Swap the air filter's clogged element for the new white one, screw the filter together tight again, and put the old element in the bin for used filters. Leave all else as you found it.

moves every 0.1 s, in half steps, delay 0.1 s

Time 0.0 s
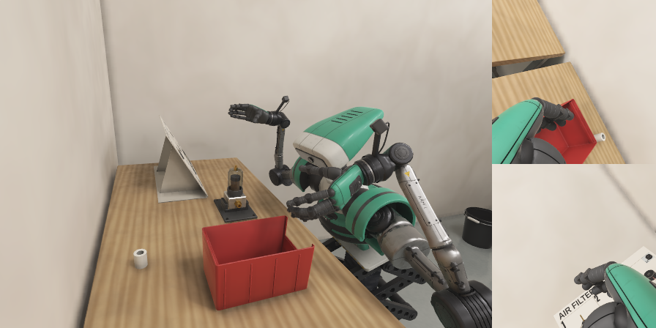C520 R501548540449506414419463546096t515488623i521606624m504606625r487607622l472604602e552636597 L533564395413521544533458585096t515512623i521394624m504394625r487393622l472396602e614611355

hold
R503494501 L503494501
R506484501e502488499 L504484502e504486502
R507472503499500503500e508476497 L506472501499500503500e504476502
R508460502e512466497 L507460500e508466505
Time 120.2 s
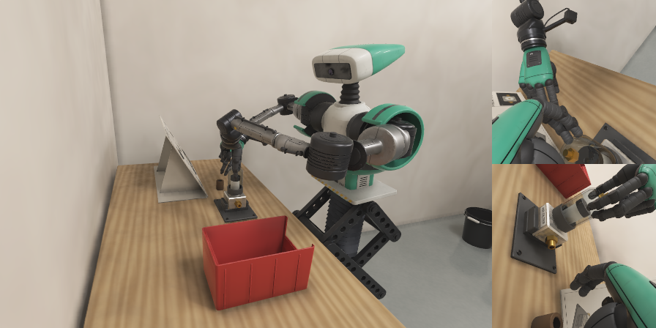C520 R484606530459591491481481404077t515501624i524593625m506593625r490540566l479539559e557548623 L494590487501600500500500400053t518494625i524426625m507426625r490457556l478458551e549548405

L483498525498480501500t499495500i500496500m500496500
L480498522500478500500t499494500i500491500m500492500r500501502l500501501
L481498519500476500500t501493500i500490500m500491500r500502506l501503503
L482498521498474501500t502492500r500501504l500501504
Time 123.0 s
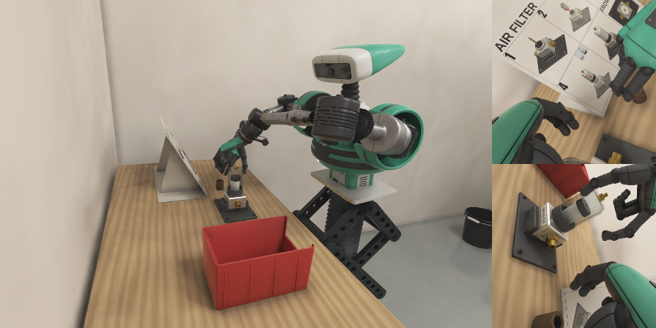C520 R484606530459591491481481404077t515501624i524593625m506593625r490540566l479539559e557548623 L491591490500600500596500471075t515503624i523413625m507413625r490460566l479461560e552528406

Lt493492500
Lt495491500
Lt496490500
Lt496488500
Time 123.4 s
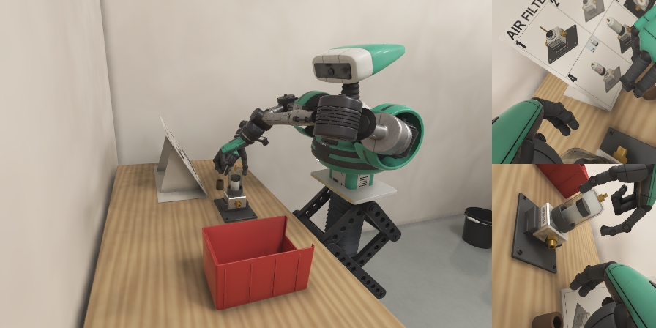C520 R484606530459591491481481404077t515501624i524593625m506593625r490540566l479539559e557548623 L491591488500600500597500476074t513502624i523413625m507413625r490460566l479461560e552527406

L492502486500492500500t497487500
L490502476500482500500t497487500
L487502468500476500500t497486500
L484502467498474501500t498485500
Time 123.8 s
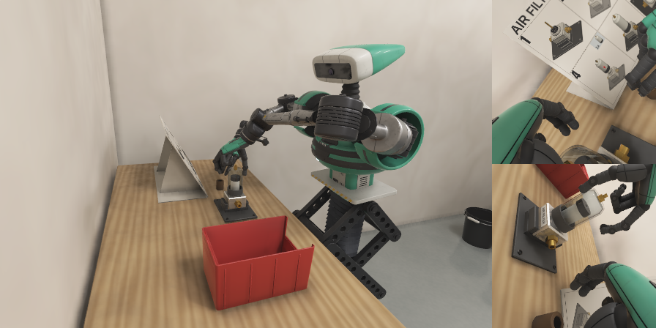C520 R484606530459591491481481404077t515501624i524593625m506593625r490540566l479539559e557548623 L491591486500600500598500482073t513501624i523413625m507413625r490460566l479461560e553527405

L481502469498474501500t499484500
L481502474500474500500t502484501e500490504
L482502478500474500500t506485501e495494510
L481500481498474501500t508487501e495494510
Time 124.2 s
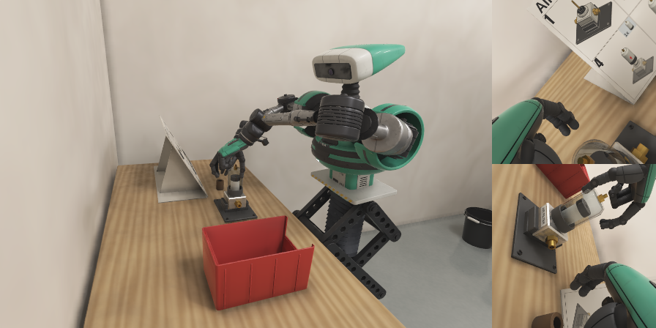C520 R484606530459591491481481404077t515501624i524593625m506593625r490540566l479539559e557548623 L488591479500600501600500503066t507495623i523413625m507413625r490460566l479461560e553526405

L481500484498472501500t510489501e491498512
L481502488500472500500t511492501e487502517
L481502493500472500500t512496501e488496519
L482504494498474501500t512500500e484500524
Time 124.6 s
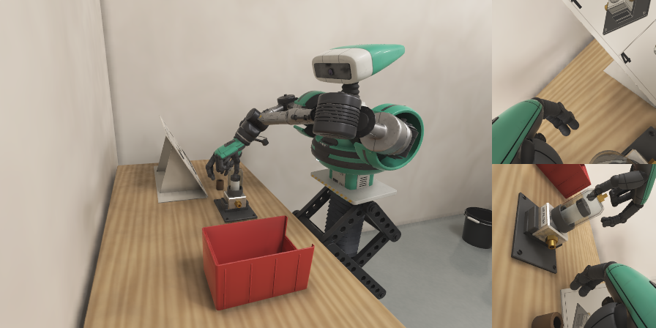C520 R484606530459591491481481404077t515501624i524593625m506593625r490540566l479539559e557548623 L485591476500600501598500519057t509486624i523413625m507413625r490460566l479461560e552526407

L485502498498474501500t510504500e484502524
L487502501500472500500t509507500e484500527
L490502504500472500500t507510500
L492502505497474499500t505511500
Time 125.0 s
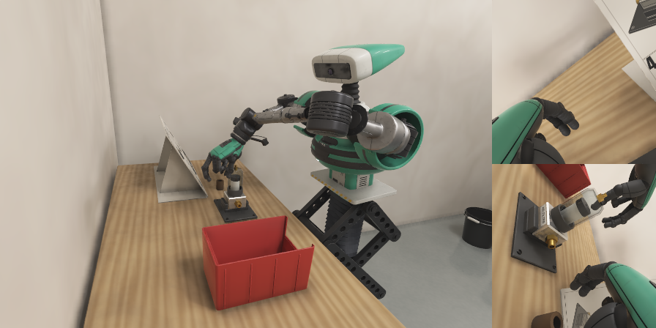C520 R484606530459591491480481404077t515501624i524593625m506593625r490540566l479539559e557548623 L481591475500600501593500537056t517484624i523413625m507413625r490460566l479461560e549526412

L495502508497474499500t504512500
L499502510498474501500t502513500
L503502512498474501500t501513500
L506502513500474500500t499514499
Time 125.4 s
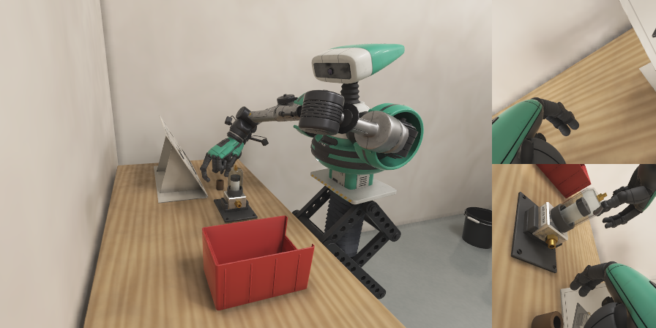C520 R484606530460591491480481404077t515501624i524593625m506593625r490540566l479539559e557548623 L479591476500600500584500554060t520489625i523413625m507413625r490460566l479461560e546526417

L508504514500474500500t497514499
L513502513498474501500t495514498
L517502513497474499500t493513498e489500528
L521502511499474498500t491512498e494496528
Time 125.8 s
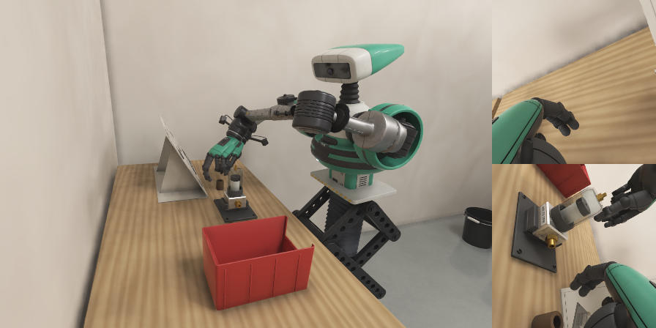C520 R484606530460591491480481404077t515501624i524593625m506593625r490540566l479539559e557548623 L480591479500600501571500571068t523496625i523413625m507413625r490460566l479461560e543527425

L523502507500474500500t490508498
L525500506498476501500t490505499
L526500524497484499500t489502499
L527500544t490499499
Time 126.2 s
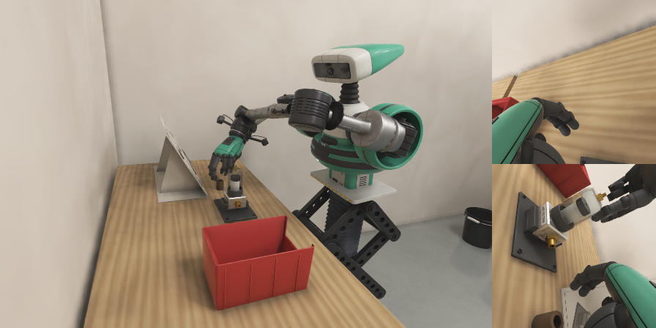C520 R484606530459591491480481404077t515501624i524593625m506593625r490540566l479539559e557548623 L485591481500600500556500583076t518504623i523413625m507413625r490460566l479461560e541527430

L541500531t495496500e495510510
L554500500t503491501
L541500486t505492501
L517500489t504494501
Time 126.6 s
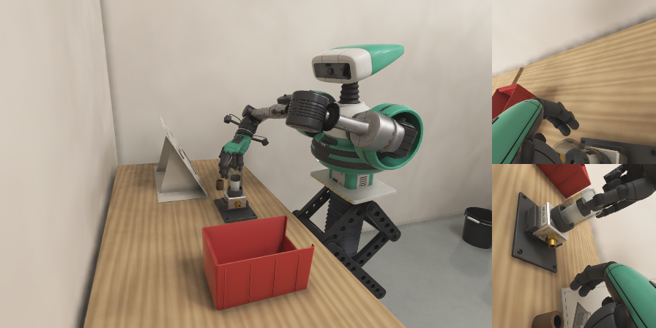C520 R484606530460591490481481404077t515501624i524593625m506593625r490540566l479539559e557548623 L493592486500600500556500583072t511500623i523413625m507413625r490460566l479461560e541528430

hold
hold
Lt501499500
hold
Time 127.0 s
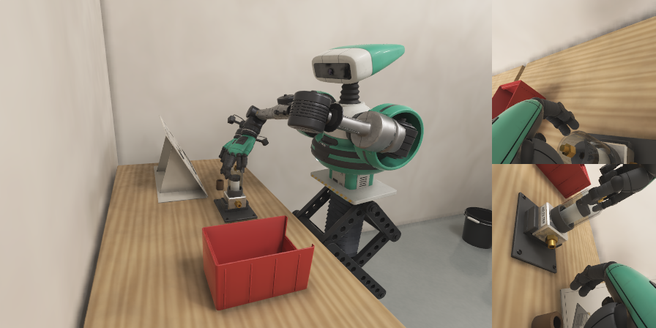C520 R484606530459591491481481404077t515501624i524593625m506593625r490540566l479539559e557548623 L495592485500600500556500583066t514494624i523413625m507413625r490460566l479461560e541528429

Lt501495500i500505500m500504500
Lt500490500i500511500m500510500
L500498500500502500500t500487500i500513500m500512500
L501498502500506500500t500497500i500501500m500501500
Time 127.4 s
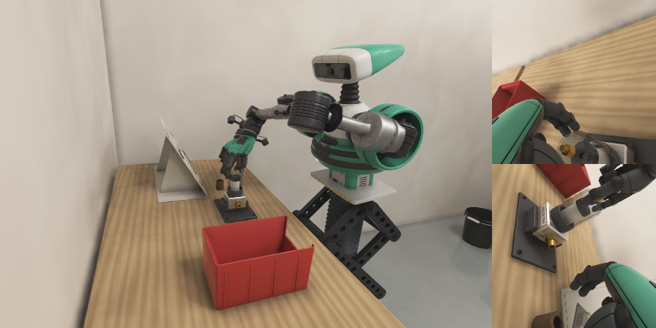C520 R484606530459591491481481404077t515501624i524593625m506593625r490540566l479539559e557548623 L495592484500600500556500583057t515490624i523418625m507417625r490460566l479461560e541528429

L501500502500508500500t501489499i500504500m499503499r500499498l500500499
L500500500501508502500t501477496i499510499m499509498r500500497l501500497
L500500500500522500500t502470493i499516497m499515496
L500500500502552499500t501471493r500500497l501499497
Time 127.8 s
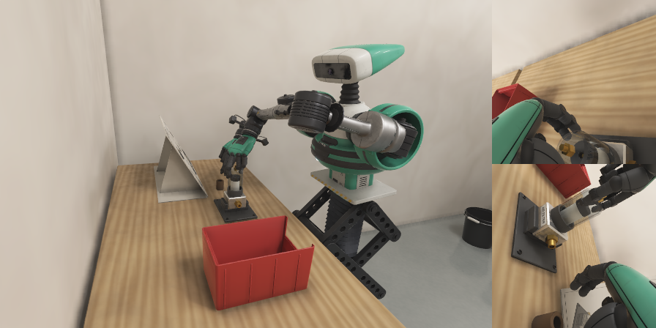C520 R484606530459591491481481404077t515501624i524593625m506593625r490540566l479539559e557548623 L495592485500600500561500579048t516484624i523421625m506421625r490460564l479461558e542527426

L499500498502564499500t501469492i499518497m500516496r500500497l501500497
L500498500500540500500e515492467
L500498500500514500500t499469492m501514496r500500497l500500498
Lt496470492i499516497l500500498
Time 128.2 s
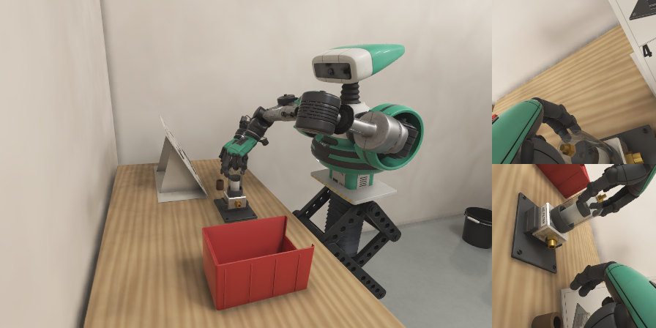C520 R484606530459591491481481404077t515501624i524593625m506593625r490540566l479539559e557548623 L495592484500600500583500556046t519484624i524422625m505423625r491460561l480461555e545527420

Lt495472493i499515497m502512497r499500497
L501500502500508500500t495475494i499514498m502511497r499499498l500499498
L500500500500524500500i499513498
L500500500500536500500t495476495m501510498r500499499
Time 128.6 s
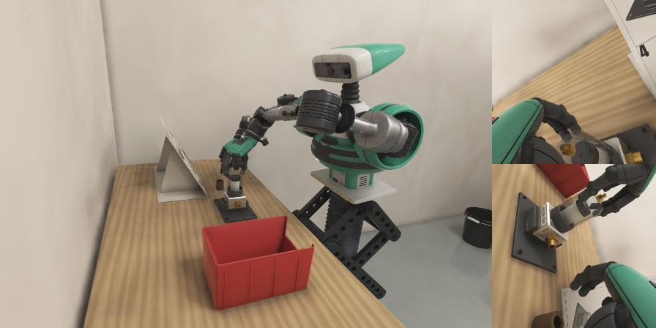C520 R484606530459591491481481404077t515501624i524593625m506593625r490540566l479539559e557548623 L495592484500600500585500552047t518484624i524422625m506422625r490460558l479460552e546526418

L501500502500542500500t494477495r500499499l500499499
L501500502502544499500i499512498r500499499e520500464
L500500500502546499500
L500500500500544500500t492478495i499512498m501511497r500498499l500499500
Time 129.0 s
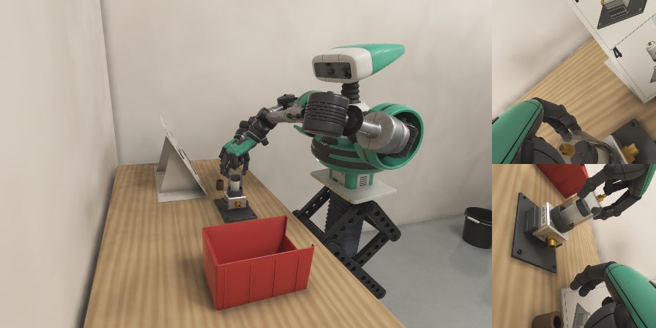C520 R484606530459591491480481404077t515501624i524593625m506593625r490540566l479539559e557548623 L495592485501600500597499525046t520483624i523423625m506422625r490459557l478459551e549527411

L502500499500544500500t490477494
L502500499502542499500t487477494i500512498
L500500500500494500500t484477494
hold
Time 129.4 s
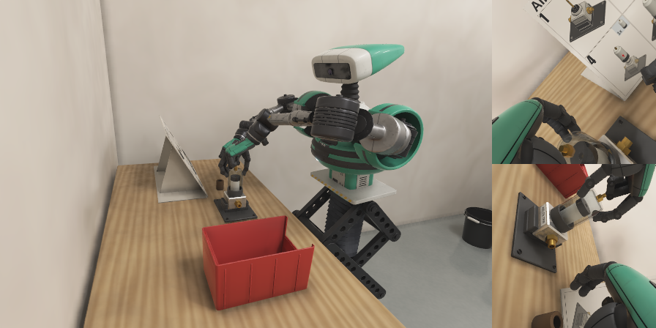C520 R484606530459591491481481404077t515501624i524593625m506593625r490540566l479539559e557548623 L495592485500600500600500499044t525483624i523423625m505423625r490457556l478458551e552528406

hold
Lt485477494
hold
R499500498t500504500i500496500m500497500 Lt495484497i500509499m501509498
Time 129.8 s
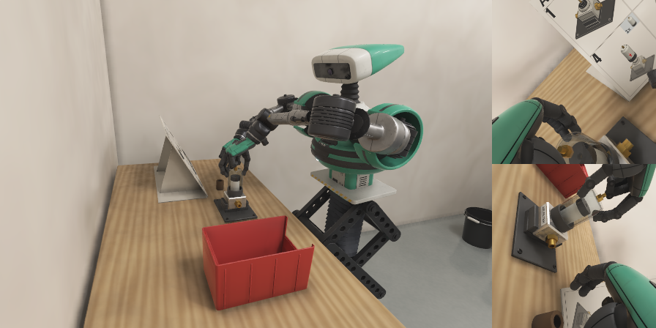C520 R484606530459591490481481404077t515501624i524593625m506593625r490540566l479539559e557548623 L495592485500600499599500510045t521483624i523423625m506422625r490457556l478458551e550528409

R490512495t500509500i500490500m500491500 Lt496494500i500503500m500503500
R482526490t500513500i500487500m500488500 Lt500501500i500499500m500499500
R473542486t500512500i500487500m500488500 Lt499501500i500499500m500499500
R470554486t500511500i500488500m500488500 Lt498502500i500498500m500498500
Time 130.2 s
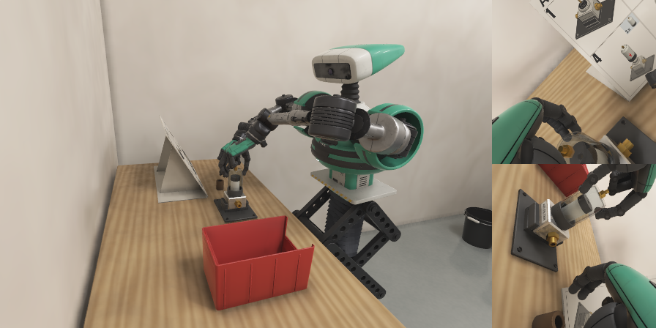C520 R481610529460591490481481404056t515511624i524582625m506583625r490540566l479539559e551548621 L495592485500600499600500510048t523485624i524422625m506421625r490457556l478458551e550528408

R482552490t500510500i500488500m500488500 Lt498502500i500498500m500497500
R493540497t500509500i500489500m500488500 L500498500500500500500t497506500i500494500m500494500r500501501l500501501
R501522502t500509500i500495500m500495500 Lt495512500i500489500m500489500r500501502l500500503
Rt500503500i500496500m500495500 L503496501t494516500i500485500m500486500r500502506l500501504
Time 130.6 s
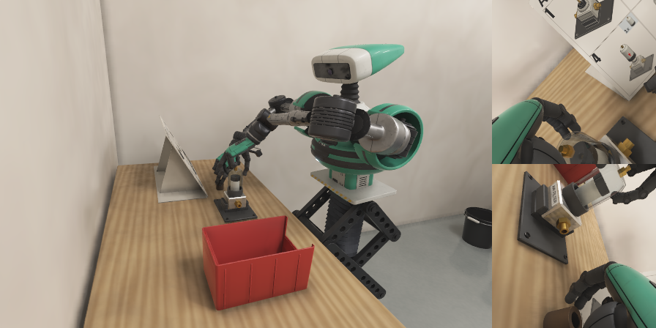C520 R477620527460591491480481404030t515523624i524567625m506568625r490540566l479539559e546550619 L494592485500600499600500509057t521489624i524417625m506417625r490458556l478459552e550528408

Ri500499499m500498499 L503482501i500488500m501489500r500501504l501503504
Rt501507498i499495499m500494498r500501498l500500498 L500462500r500503504l501502505e507478503
Rt502515496i499493498m499492497r500500497 L499436498r500502503e511468503
R500500500t502517495m499491497l501500497 L500418496t499500500m500499500r500501503e517466494
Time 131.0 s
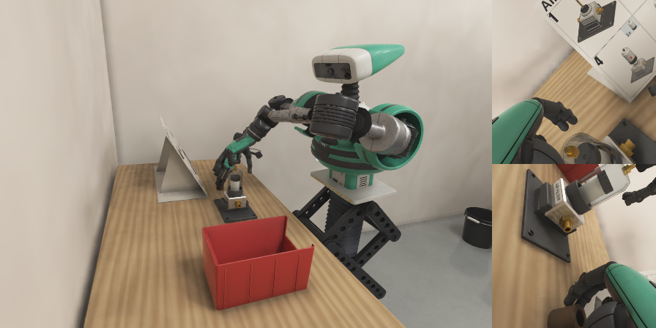C520 R478620527459591491480481404028t515523624i524566625m506567625r490540565l479539559e546550619 L495588485500600499600500509084t516503624i524404626m506404625r490460561l479461556e551526408

Rt502515496i499493498r500500497 L499416472499500506500l500500502e528472478
Rt501511498i499494499m500492498r500500497l501501498 L498428444498500513500e545476458
Rl500500498 L500446420496500517500r500499501
Rt500511498r500500497l500500498 L499460404495500519500r500499501
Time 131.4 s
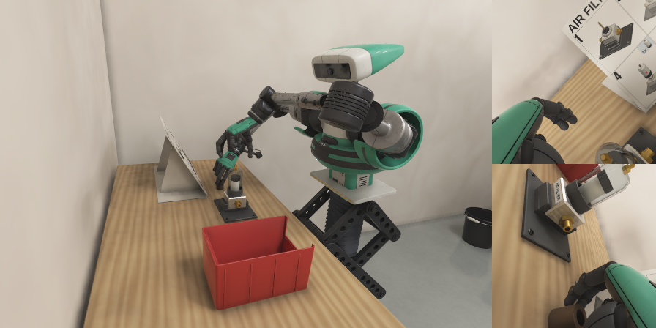C520 R478620527459591491481481404026t515525624i523565625m506567625r490540561l479540555e546550619 L494570477494600498599506509085t515503624i524403625m506403625r490461564l478461560e561519400

Rl500500498 L499470400495500522500r500499501
L497472401495500522500r500500501
Ri500496499m500494498r500501498l500501498 L497470401495500522500e582518442
L496470399494500520500e585520447
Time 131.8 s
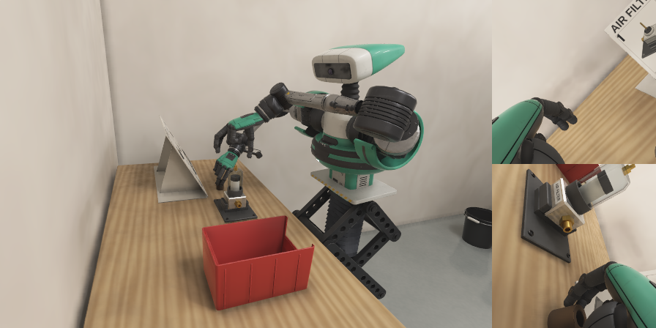C520 R478620527459591491481481404026t515524624i523564625m506566625r490540559l479540553e546550619 L493563458480598495597521509085t515503624i524403625m506403625r490460565l478461560e572522389

L496470399494500520500e583526456
Rr500501499l500501499 L497472401497500521500e584530462
L499472404497500521500e581534468
L499472411495500519500
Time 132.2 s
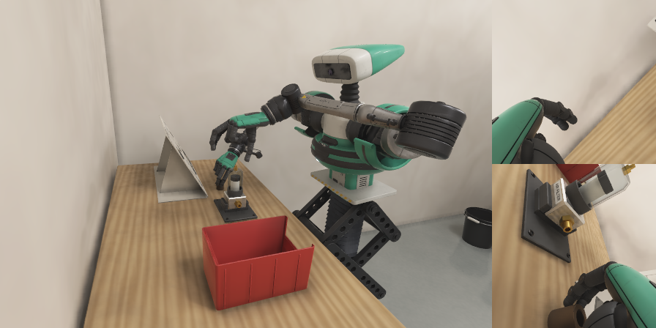C520 R478620527459591491481481404026t515524624i524564625m506567625r490541557l478541552e546550619 L492557436465593492593536508085t515503624i524403625m506403625r490460566l478461560e591528379

Rm500493497r499501499 L498480428495500515500
L497486450497500511500
L497494476
L499498494
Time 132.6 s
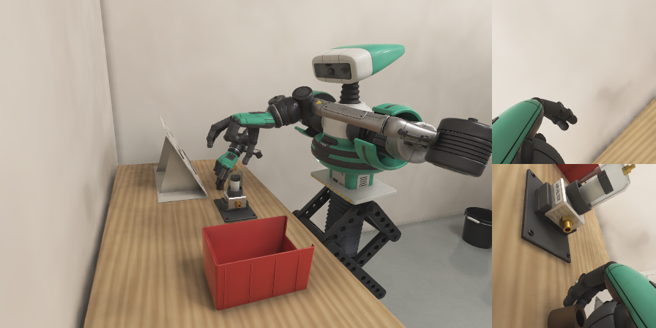C520 R478620527459591491480481404026t515524624i524564625m506566625r490542556l478542551e546550619 L491552419454588490588547506085t515503624i524403625m506403625r490460566l478461560e603534375

hold
hold
R500482500 L503490489498500501500
R499460498 L505482471497500499500
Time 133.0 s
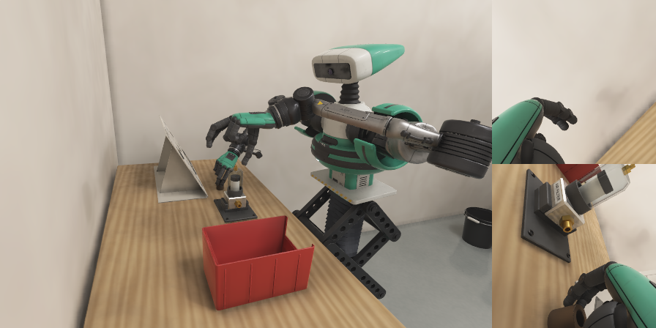C520 R478620527459591491480481404026t515524624i524564625m506566625r489542556l478542551e546550619 L491552419453588489588547506085t515503624i524403625m506403625r490460566l478461560e603534375

R500432493 L509470450494498499500
R503412486502500499500 L512462436493498497500
R505400478502500496500 L515456425492498495500
R505396471502502496500t501514497i499495499r500501499 L515452418492498495500
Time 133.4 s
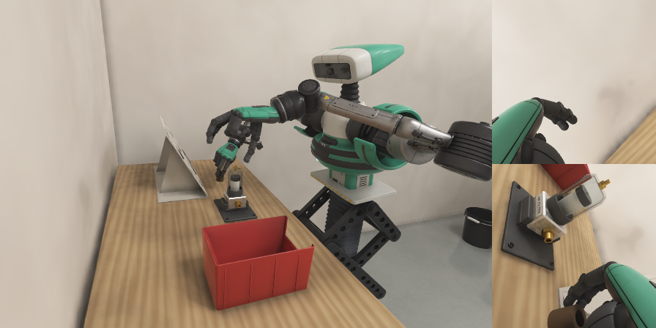C520 R478607526460591491481482404026t515524624i524564625m506566625r489542556l478542551e548548621 L492546410454588486588547505085t515503624i524403625m506403625r490460566l478461560e608535375

R506394468502502496500t501516496i499494498m500492497 L514452416491500496500
R507396465502502496500i499493498 L514450416491500496500
R510400456502502496500 L515450418491498496500
R513408445502502496500t500511497i499496499m500494498 L515450418491498496500e507490503
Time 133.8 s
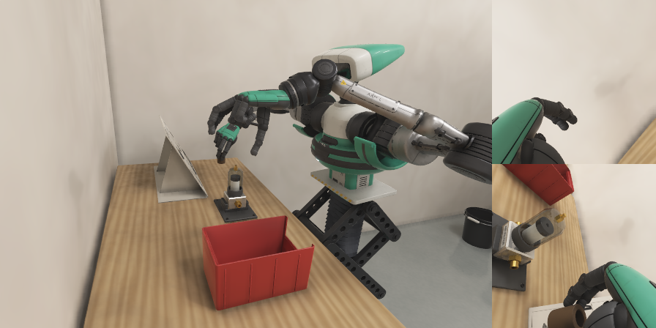C520 R480584520462592493479484404026t515524624i524564625m506566625r490543556l478542551e544547619 L496536392457588480590544503085t515503624i524403625m506403625r490460566l478461560e613535375

R518424430502502496500e429474457 L513456422491498496500e507490503
R523442415502502496500 L511458427492498498500e501490502
R525462404502502496500t500512497 L508468445494498499500
R528482398t500513497 L507478462496498498500
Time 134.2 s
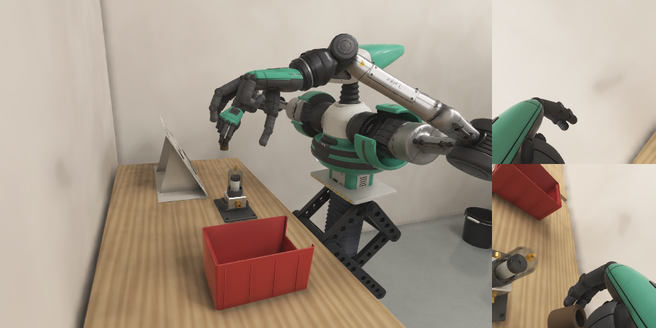C520 R484568505465594495477487404026t515524624i524564625m506566625r490543556l478542551e530541610 L498526375460588474591542501085t515503624i524403625m506403625r490460566l478461560e614534375

R529494395501500497500t501514497i499495499m500493498 L505488481
R529498395501500497500e433472407
R529498395501502497500t501515496i499494498m500492497e442468399
R530498397501502497500t501517496i499493498m499491497 L500500500
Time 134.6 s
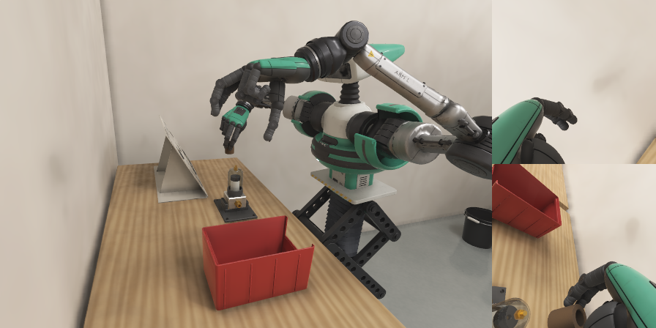C520 R491566480468595497476489404026t515524624i523565625m507567625r490543556l478542551e510534586 L499523369461588472591541501085t515503624i524403625m506403625r490460566l478461560e613533375

R532498396i499492498
R532500396501500497500
R532500396e478480389
R529498395501502497500e491478390
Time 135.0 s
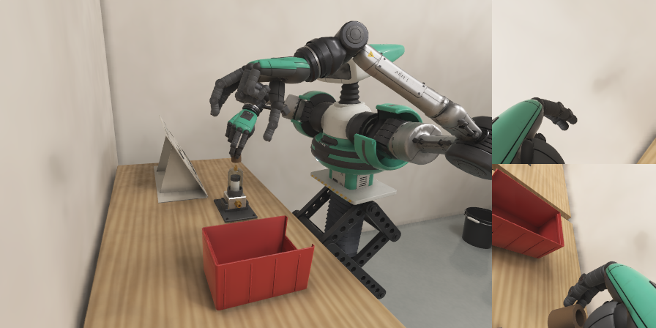C520 R497566460470595499475491404025t515525624i524564625m506566625r490543556l478542551e504531568 L499523369461588472591541501085t515503624i524403625m506403625r490460566l478461560e613533375

R529498395e499484388
R530500397501500497500t500515496i499494498m500492497e507492390
R530500397501500497500e515494392
R530500397501500497500t500514497e523496394
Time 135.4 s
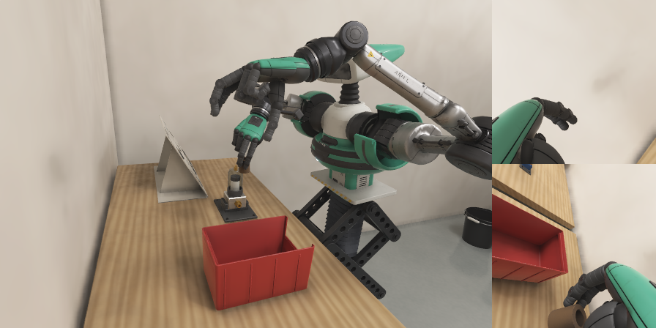C520 R504566435473596501474494404025t515524624i523564625m506566625r490543556l478542551e504527538 L499523369461588472591541501085t515503624i524403625m506403625r490460566l478461560e613533375

R530506397501500497500e530502397
R528516398501502497500t501515496e538508399
R526532401501502497500e542516405
R524548410500502496500
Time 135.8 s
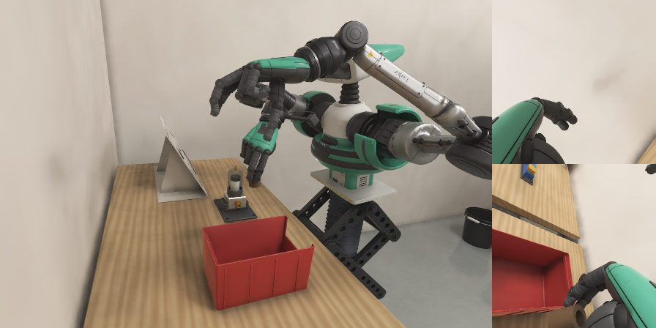C520 R510567416475597503473496404026t515524624i523564625m506566625r490543556l478542551e510527521 L499523369461588472591541501085t515503624i524403625m506403625r490460566l478461560e613533375

R520564422501502494500
R515568434501502494500
R511558453502500496500
R506542472501500497500
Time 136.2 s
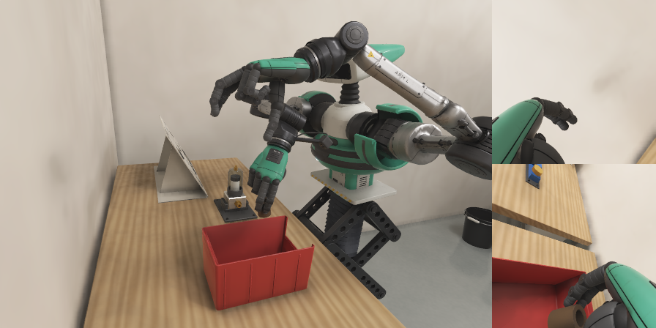C520 R515580398480598506471500404026t515524624i523564625m506566625r490543556l478542551e520535503 L499523369461588472591541501085t515503624i524403625m506403625r490460566l478461560e613533375

R502522487
Rt500514497m500493498
Rt500511498i499496499m500494498
hold
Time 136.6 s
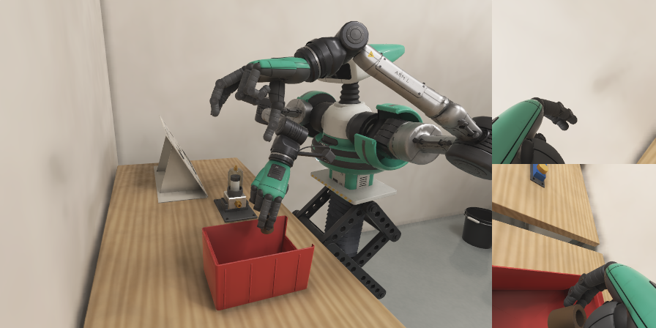C520 R516585394481598506471500404026t515524624i523564625m506566625r490543556l478542551e523538499 L499523369461588472591541501085t515503624i524403625m506403625r490460566l478461560e613533375

hold
Ri500496499
R500508500
R501522502
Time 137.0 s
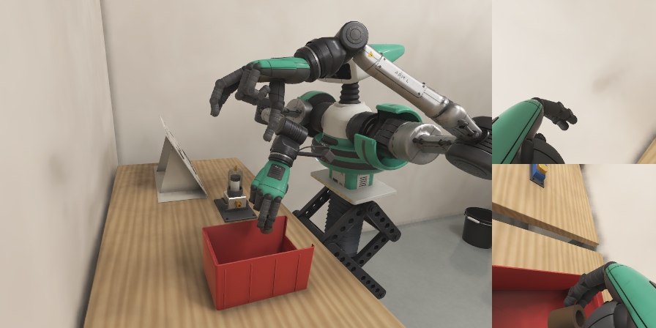C520 R516586394481598506471500404026t514524624i523564625m506566625r490543556l478542551e523539500 L499523369461588472591541501085t515503624i524403625m506403625r490460566l478461560e613533375

R503540501e497528499
R503560501e496546500
R504574502e497560499
R504582502e499562503
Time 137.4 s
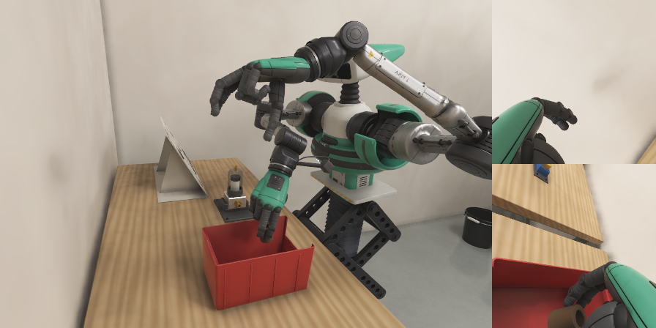C520 R516594394481598506471500404026t515524624i524564625m506566625r490543556l478542551e522544499 L499523369461588472591541501085t515503624i524403625m506403625r490460566l478461560e613533375

R506582501e504562502
R507580503e507560500
R504564502t500510498e510554501
R503546501e510540501
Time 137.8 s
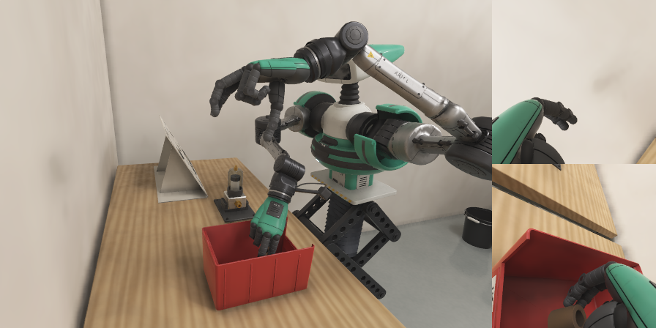C520 R517611395481598506471500404026t515524624i524564625m506566625r490543556l478542551e523557500 L499523369461588472591541501085t515503624i524403625m506403625r490460566l478461560e613533375

R503528501
hold
hold
R498500501
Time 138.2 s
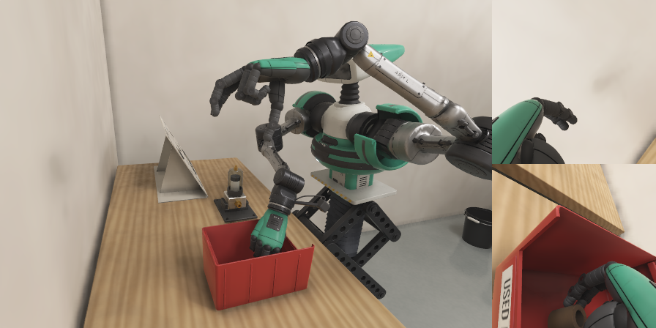C520 R517618395481598506471500404026t514524624i524564625m506566625r490543556l478542551e524563500 L499523369461588472591541501085t515503624i524403625m506403625r490460566l478461560e613533375

hold
hold
R498500501500498500500t500508498i499497499m500496499
Rt500503500i500499500m500499500
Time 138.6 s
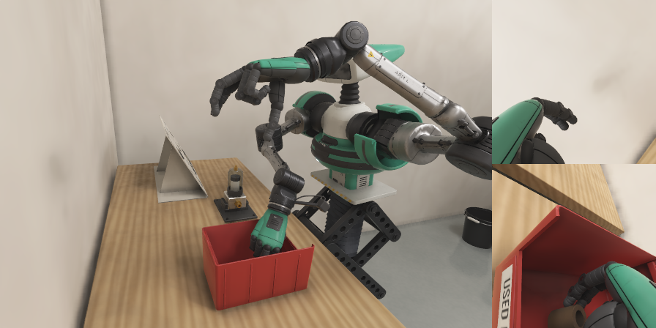C520 R517618395481598506471500404026t514524624i524564625m506566625r490543556l478542551e524563500 L499523369461588472591541501085t515503624i524403625m506403625r490460566l478461560e613533375

R500500500t500499500i500501500m500501500
R500498500t500499500i500502500m500501500
R500482500t500498500i500502500m500502500
R500458500t500498500i500503500m500503500
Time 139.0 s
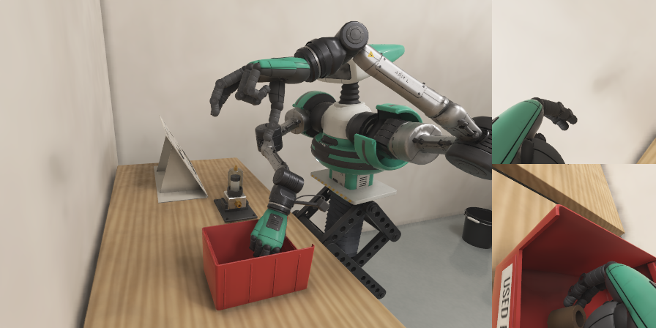C520 R517618395481598506472500404030t514522624i524566625m506568625r490543556l478542551e524562500 L499523369461588472591541501085t515503624i524403625m506403625r490460566l478461560e613533375

R500432500t500495500i500507500m500506500r500499501l500499501
R500412500t500491500i500513500m500511500r500499502l500499504
R500402500t501488500i500515500m500514500r500498506l500499503e493450497
R500398504t501492500i500511500r500499504l501499505e491432501
